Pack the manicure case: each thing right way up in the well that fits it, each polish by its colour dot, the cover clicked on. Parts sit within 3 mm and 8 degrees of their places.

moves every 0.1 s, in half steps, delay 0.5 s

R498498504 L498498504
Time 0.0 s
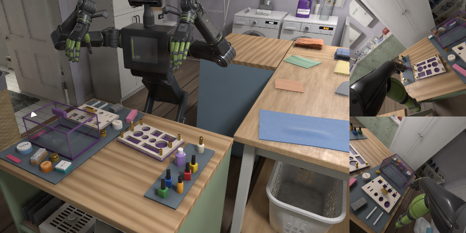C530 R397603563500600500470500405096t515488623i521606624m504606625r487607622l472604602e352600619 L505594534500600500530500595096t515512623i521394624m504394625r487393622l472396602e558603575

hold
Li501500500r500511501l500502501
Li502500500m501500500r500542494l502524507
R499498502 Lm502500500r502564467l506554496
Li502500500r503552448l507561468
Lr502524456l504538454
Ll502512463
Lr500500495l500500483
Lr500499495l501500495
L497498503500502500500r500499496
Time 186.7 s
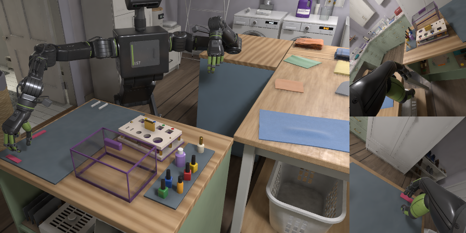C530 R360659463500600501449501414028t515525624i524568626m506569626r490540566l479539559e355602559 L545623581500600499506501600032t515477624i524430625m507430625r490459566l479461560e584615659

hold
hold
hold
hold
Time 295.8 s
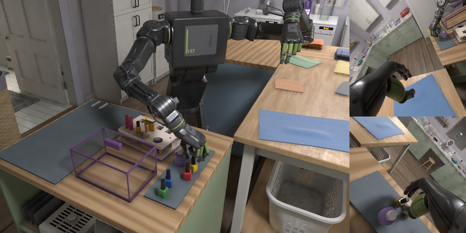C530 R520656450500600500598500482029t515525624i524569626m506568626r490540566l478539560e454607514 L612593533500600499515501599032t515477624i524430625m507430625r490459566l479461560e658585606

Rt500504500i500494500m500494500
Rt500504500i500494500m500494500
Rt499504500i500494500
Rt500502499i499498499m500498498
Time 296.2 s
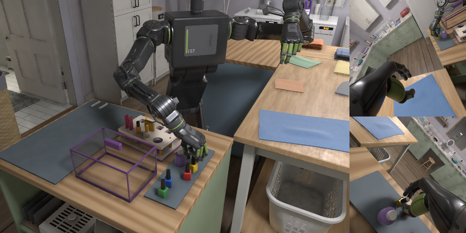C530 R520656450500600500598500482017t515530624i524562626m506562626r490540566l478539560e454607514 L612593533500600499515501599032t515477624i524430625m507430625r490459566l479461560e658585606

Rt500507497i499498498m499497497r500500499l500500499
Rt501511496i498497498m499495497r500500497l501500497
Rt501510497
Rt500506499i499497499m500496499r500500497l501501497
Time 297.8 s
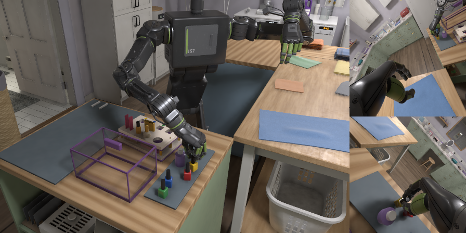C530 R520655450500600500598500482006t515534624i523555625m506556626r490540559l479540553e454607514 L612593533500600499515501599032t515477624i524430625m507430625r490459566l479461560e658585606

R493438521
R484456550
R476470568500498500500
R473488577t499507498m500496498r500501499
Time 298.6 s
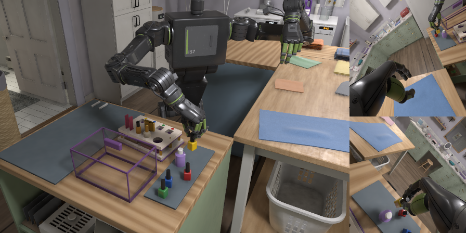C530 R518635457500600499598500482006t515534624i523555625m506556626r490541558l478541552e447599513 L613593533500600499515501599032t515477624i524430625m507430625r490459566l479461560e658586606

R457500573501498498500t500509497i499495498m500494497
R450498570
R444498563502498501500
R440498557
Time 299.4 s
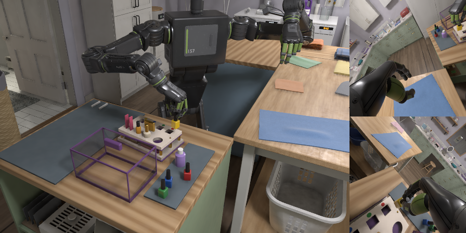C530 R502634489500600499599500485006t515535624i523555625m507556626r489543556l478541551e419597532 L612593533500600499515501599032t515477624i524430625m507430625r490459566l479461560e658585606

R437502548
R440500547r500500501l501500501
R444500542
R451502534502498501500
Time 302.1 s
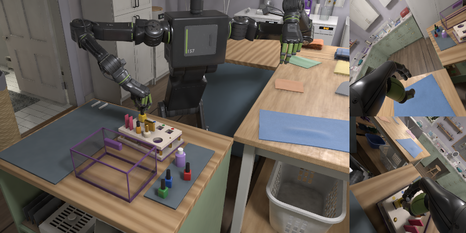C530 R468642513502600501600498494006t515534624i524555625m506556626r490543557l478541552e398576567 L612593533500600499515501599032t515477624i524430625m507430625r490459566l479461560e658585606

R500498504
hold
R500500504
R501504503
R499506502
R499498502t500508498i499497499m500495498
Rr500500499l500500499
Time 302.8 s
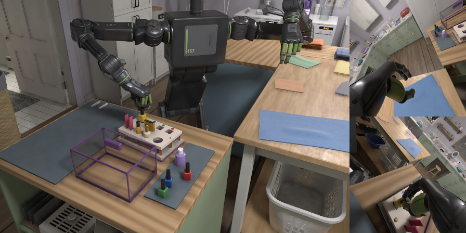C530 R468642513502600501600498494006t515534624i524555625m506556626r490543557l478541552e397576568 L612593533500600499515501599032t515477624i524430625m507430625r490459566l479461560e658585606

hold
R501498503
Rr500501499
hold
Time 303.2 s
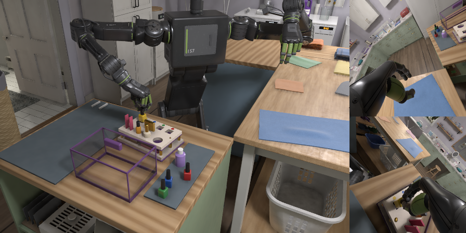C530 R468643513502600501600498494006t515534624i524555625m506555625r490543557l478541552e397576568 L612593533500600499515501599032t515477624i524430625m507430625r490459566l479461560e658585606

hold
R499498502
hold
R498498499
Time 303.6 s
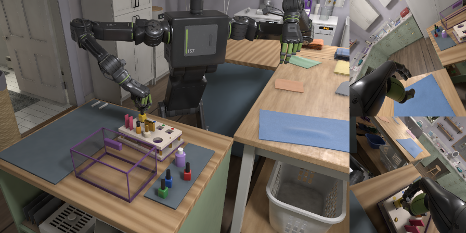C530 R468643513502600501600498494006t515534624i524555625m506556625r490543557l478541551e397576568 L612593533500600499515501599032t515477624i524430625m507430625r490459566l479461560e658585606

hold
hold
hold
hold
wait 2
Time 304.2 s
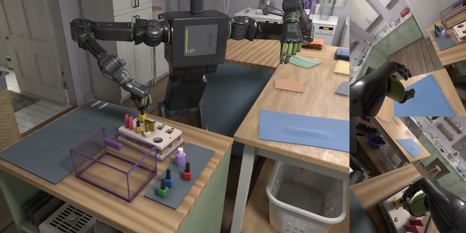C530 R467643513502600501600498494006t515534624i524555625m506556626r490543556l478541551e398576568 L612593533500600499515501599032t515477624i524430625m507430625r490459566l479461560e658585606

hold
R499498502
R498498499
R497500501
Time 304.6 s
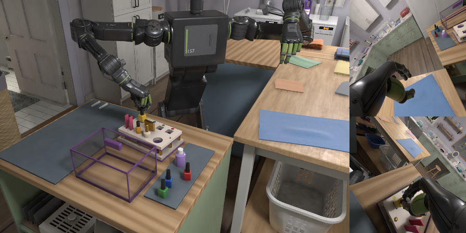C530 R467643513502600501600498494006t515535624i524555625m506556626r490543556l478541551e398576567 L612593533500600499515501599032t515477624i524430625m507430625r490459566l479461560e658585606

R499500502
R499502502t501509497i499496499
R499504502
R500504504
R500504504
R499504502t500506499i499497499
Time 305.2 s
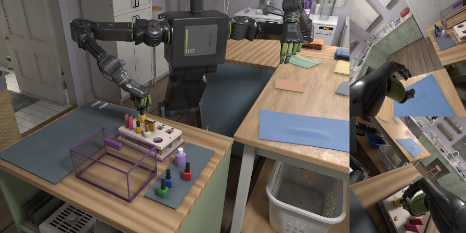C530 R467643513502600501600498494006t515534624i524555625m506556626r490543556l478541551e398576567 L612593533500600499515501599032t515477624i524430625m507430625r490459566l479461560e658585606

R499504502
R499504502m500496498r500499501
R501502503i500498499l501500501
R499502502
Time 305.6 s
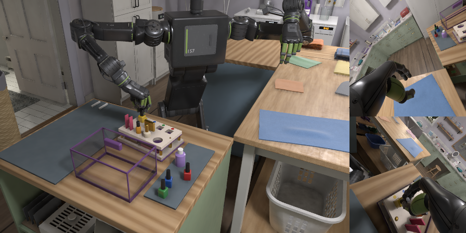C530 R467644513502600501600498494006t515535624i524555625m506556626r490543556l478541551e398576567 L612593533500600499515501599032t515477624i524430625m507430625r490459566l479461560e658585606

hold
R499500502
hold
R499502502
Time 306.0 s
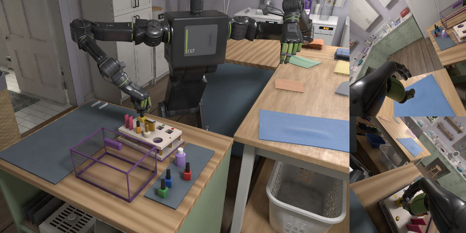C530 R467646513502600501600498494006t515534624i524555625m506556626r490543557l478541551e398576567 L612593533500600499515501599032t515477624i524430625m507430625r490459566l479461560e658585606

R499498502t501508497i499497499m500495498
Rr500501499l500500499
hold
hold
hold
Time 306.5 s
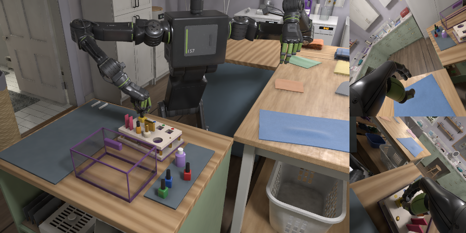C530 R467646513502600501600498494006t515534624i524555625m506556626r490542557l479541552e398576567 L612593533500600499515501599032t515477624i524430625m507430625r490459566l479461560e658585606

hold
Rt500505499i499498500m499497499
Rt500501500i500499500m500499500
Rt500498500i500502500m500502500
Rt500496500i500504500m501504500
Rt500492499i501511500m500511499r500499501l500499501
Rt500493500i500511499m500510499r500499502l501498503
Rt500497501i500506500m500506500r500497504l501498505
Rm500501500r500498506
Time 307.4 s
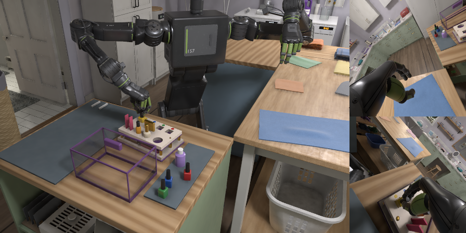C530 R467646513502600501600498494007t515534624i524555626m506556626r490543556l478541551e398576567 L612593533500600499515501599032t515477624i524430625m507430625r490459566l479461560e658585606

R501496503t500501500r500500504
R501490503r500500504l500500502
R499482502
R499474502r500500502l500500502
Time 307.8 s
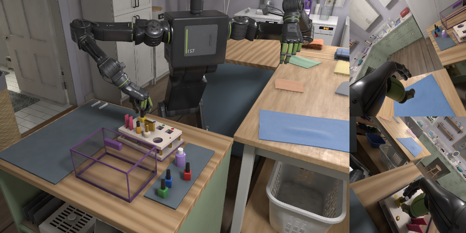C530 R467646513502600501600498494023t515527624i525564625m507565625r490542557l478540552e398576567 L612593533500600499515501599032t515477624i524430625m507430625r490459566l479461560e658585606

R501470503r500500502l500500502
R501468503
R501472503
R500478504
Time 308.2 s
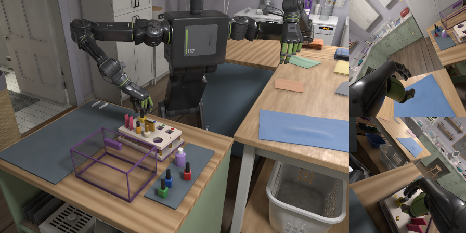C530 R467645513502600501600498494024t515527624i524566626m507566625r490541563l479539557e398576567 L612593533500600499515501599032t515477624i524430625m507430625r490459566l479461560e658585606

R500486504
R499492502
hold
hold
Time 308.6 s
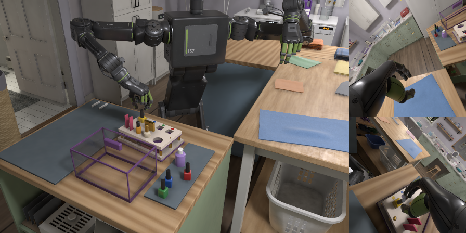C530 R467639513502600501600498494024t515527624i524566626m507566625r490540566l479539559e397575568 L612593533500600499515501599032t515477624i524430625m507430625r490459566l479461560e658585606

hold
R505498498500502500500
R511498489500506500500
R515498480500510500500
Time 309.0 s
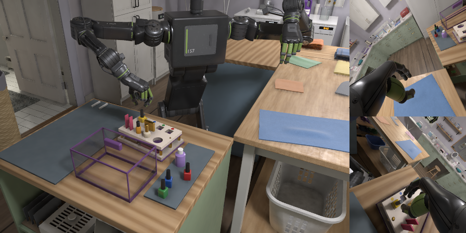C530 R467636513502600501600498494024t515527624i524566626m507566625r490540566l479539559e397574569 L612593533500600499515501599032t515477624i524430625m507430625r490459566l479461560e658585606

R522496472500512500500i499501500
R529494462500516500500
R532492453500522500500t500499500m500501500
R539492447499526502500
R548492442497528501500
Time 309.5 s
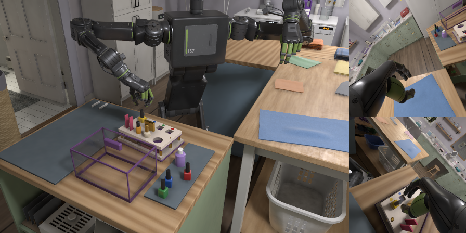C530 R468636512502600501600498492024t515527624i524566626m507566625r490540566l479539559e397575568 L612593533500600499515501599032t515477624i524430625m507430625r490459566l479461560e658585606

R550492436497530501500
R551492433500530500500t500499500i500501500m500501500
R551492433500530500500
R551490433497532501500
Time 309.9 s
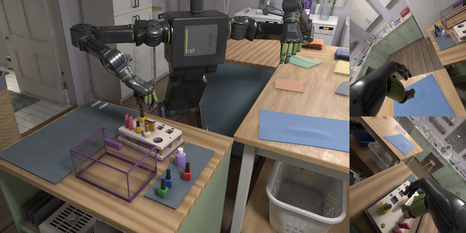C530 R474636503502600501598498479025t515527624i523567626m507566625r490540566l479539559e399581561 L612593533500600499515501599032t515477624i524430625m507430625r490459566l479461560e658585606

R549490429497532501500e552524437
R546492426497532501500t500499500i500501500e556518438
R540496423499532502500e558516442
R532498422499532502500
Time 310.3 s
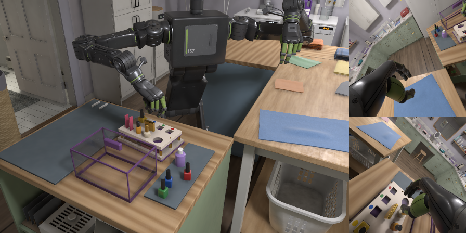C530 R484635489502600501591499458026t515526624i523567626m507567625r490540566l479539559e406591547 L612593533500600499515501599032t515477624i524430625m507430625r490459566l479461560e658585606

R521502418497532501500
R511506416497532501500
R500508416499532502500
R494508415498532499500
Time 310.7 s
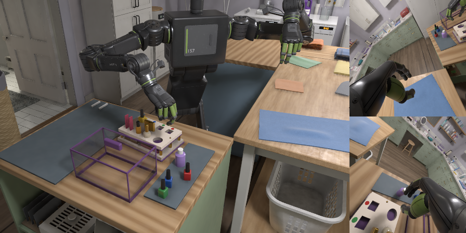C530 R495633472501600500578499437028t515526624i523568626m507568625r490540566l479539559e417597533 L612593533500600499515501599032t515477624i524430625m507430625r490459566l479461560e658585606

R491512421497530501500
R492518425499526502500
R491532442499520502500
R492544462497514501500
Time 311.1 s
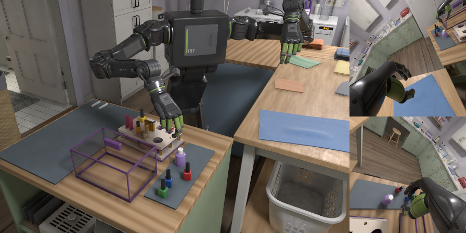C530 R501634454501600501561500420029t515525624i523569626m507568625r490540566l479539559e430600523 L612593533500600499515501599032t515477624i524430625m507430625r490459566l479461560e658585607

R494546482
R498540495497502501500
R500530500e504506500
R499516502
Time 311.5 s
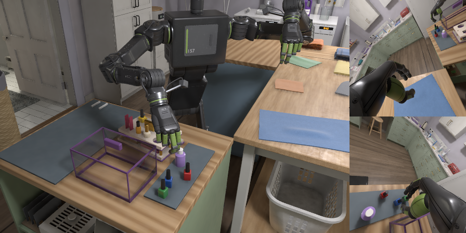C530 R500637436500600501541501409029t515525624i523569626m507568625r490540566l479539559e442600516 L612593533500600499515501599032t515477624i524430625m507430625r490459566l479461560e658585607

R497504501
hold
hold
hold
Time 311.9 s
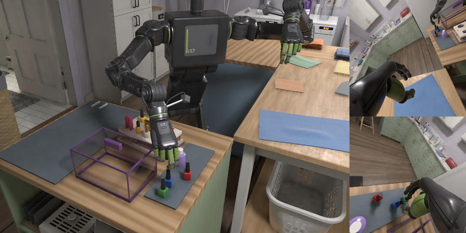C530 R499647430500600500535500406029t515525624i523569626m507568625r490540566l479539559e446604515 L612593533500600499515501599032t515477624i524430625m507430625r490459566l479461560e658585607

hold
R498502504
R497506503501500498500
R497512503
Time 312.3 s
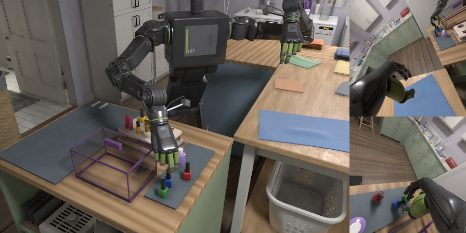C530 R499649430500600500535500406029t515525624i523569626m507568625r490540566l479539559e446604515 L612593533500600499515501599032t515477624i524430625m507430625r490459566l479461560e658585606

R497516503
R498520504
R499518502
R499514502
R497510501
hold
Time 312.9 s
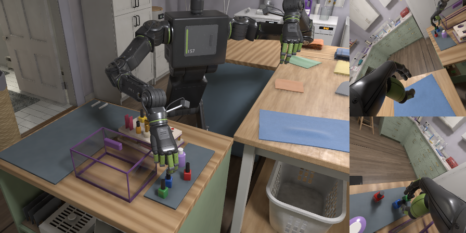C530 R499651430500600500535500406029t515525624i523569626m507568625r490540566l479539559e446605515 L612593533500600499515501599032t515477624i524430625m507430625r490459566l479461560e658585606

R499500502
Rt500505500i500494500m500495500
hold
Ri500494500m500495500
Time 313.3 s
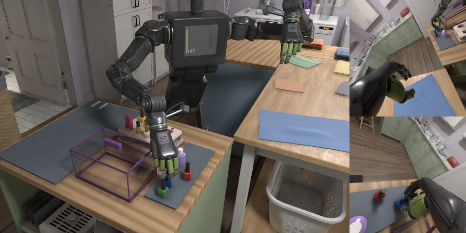C530 R499655430500600500535500406029t515525624i523569626m507568625r490540566l479539559e447606516 L612593533500600499515501599032t515477624i524430625m507430625r490459566l479461560e658585606

Rt500504500i500494499m500495500
Rt500503500i500494499m500495500
Rt500503500i500494500m500495500
Rt500504500m500495500
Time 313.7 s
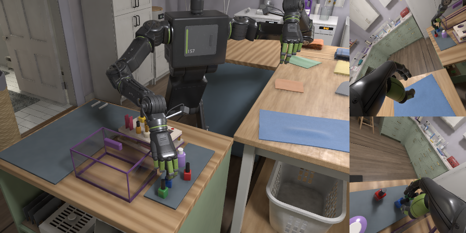C530 R499656430500600500535500406027t515526624i523568626m507567625r490540566l479539559e447607516 L612593533500600499515501599032t515477624i524430625m507430625r490459566l479461560e658585606

Rt500504500i500496500m500495500
Rt500499500i500494500m499500500
Rt500502499i500499499m499498499
Rt500507498i500498499m499496498r500500499l500500499
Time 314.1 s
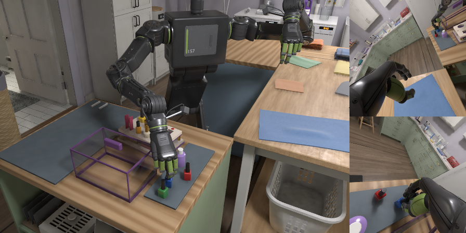C530 R499656430500600500535500406014t515531624i523559625m507560625r490540566l479539559e447607516 L612593533500600499515501599032t515477624i524430625m507430625r490459566l479461560e658585606

Rt501509498r500500497l501500497
hold
Rt500507498i499497499m500496498r500500497
Rr500500497l500500498
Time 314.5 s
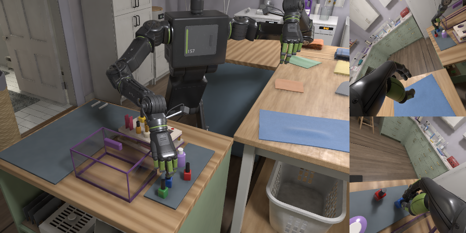C530 R499656430500600500535500406008t515533625i524555626m507557626r490540566l479539559e447607516 L612593533500600499515501599032t515477624i524430625m507430625r490459566l479461560e658585606

R499496502l500500498
R499490502r500500497l500500498
R499482502
R499474502r500501498l500501498
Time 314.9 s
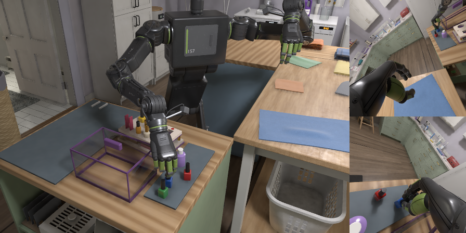C530 R499656430500600500535500406006t516535624i524554625m506557626r490540564l479539557e447607516 L612593533500600499515501599032t515477624i524430625m507430625r490459566l479461560e658585606

R498466504
R497454503
R499444502r499501499l500501499
R501436503
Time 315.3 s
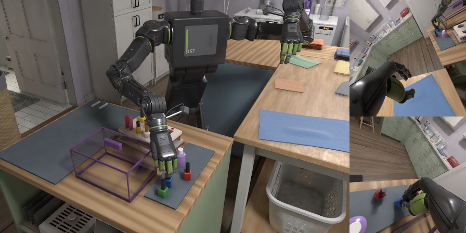C530 R499656430500600500535500406006t516535624i524554625m506557625r490540561l479539555e447607516 L612593533500600499515501599032t515477624i524430625m507430625r490459566l479461560e658585606

R503430508500498500500
R511442531500488500500
R518460557502478501500
R522478574502472501500
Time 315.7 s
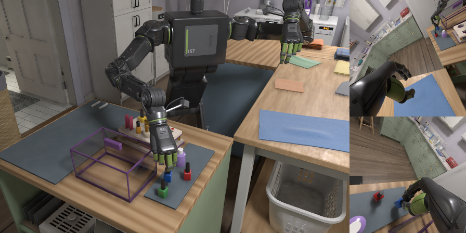C530 R499648430500600500535500406006t516535624i524554625m506557625r490541559l479540553e446604515 L612593533500600499515501599032t515477624i524430625m507430625r490459566l479461560e658585606

R522488583500470500500t499507498i499496499m500495498r500501499e459500520
R518496587500470500500t499508498m500494498r500501498l500501499e455500525
R512498587501470498500t500509497i499496498
R506500587503468499500
